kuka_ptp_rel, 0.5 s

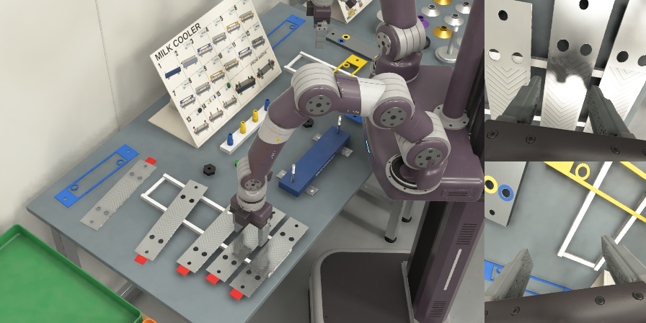R joints 60 22 27 103 0 27 -60, 239 -499 100, 0 0 -100, 0 100 0, 94. L joints 6 38 25 97 0 21 48, 440 231 29, 0 0 -100, -81 59 0, 64. Torso joints 753. Base. Camera 437 1303 1445, 2 -68 -73, -100 -3 0

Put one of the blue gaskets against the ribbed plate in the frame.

L: PTP_REL {A1 0.01, A2 0.76, A3 0.18, A4 -0.50, A5 -0.08, A6 -0.42, A7 0.31}
